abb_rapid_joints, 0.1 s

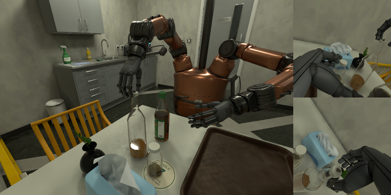R joints -17 66 -12 40 -11 41 5, 723 -37 274, 0 0 -100, 99 17 0, 41, tips 13 12 105, 18 66 105, 3 66 105, -11 66 102. L joints 58 81 69 86 -25 17 1, 621 145 200, 8 -93 -35, -100 -9 0, 81, tips 13 11 103, 18 -89 104, 3 -90 106, -11 -90 103. Torso joints 141. Camera 1037 244 426, -75 -54 -39, -58 82 -3
T_ROB_R: MoveAbsJ [-16.5,66.4,-12.3,39.8,-11.3,41.5,4.8], vmax, fine, tool0;
T_ROB_R: g_MoveTo 41.0;
T_ROB_R: Set_thumb [12.8,12.3,104.7];
T_ROB_R: Set_index [17.5,66.1,105.3];
T_ROB_R: Set_middle [3.1,65.7,105.1];
T_ROB_R: Set_ring [-10.7,66.0,102.2];
T_ROB_L: MoveAbsJ [58.0,81.1,68.6,85.5,-24.9,17.5,0.7], vmax, fine, tool0;
T_ROB_L: g_MoveTo 80.6;
T_ROB_L: Set_thumb [12.6,10.6,102.9];
T_ROB_L: Set_index [18.2,-89.5,104.1];
T_ROB_L: Set_middle [3.4,-90.1,105.6];
T_ROB_L: Set_ring [-10.6,-90.3,102.5];
Set_torso [140.6];

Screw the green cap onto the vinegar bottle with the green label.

T_ROB_R: MoveAbsJ [-16.7,65.9,-12.2,39.3,-11.3,42.6,4.7], vmax, fine, tool0;
T_ROB_R: g_MoveTo 40.3;
T_ROB_R: Set_thumb [12.6,12.4,104.7];
T_ROB_R: Set_index [17.6,66.6,105.8];
T_ROB_R: Set_middle [3.1,66.3,105.3];
T_ROB_R: Set_ring [-10.7,66.5,102.2];
T_ROB_L: Set_thumb [12.9,11.3,102.9];
T_ROB_L: Set_index [18.1,-89.5,104.3];
T_ROB_L: Set_middle [3.5,-90.2,105.2];
T_ROB_L: Set_ring [-10.5,-89.6,102.6];
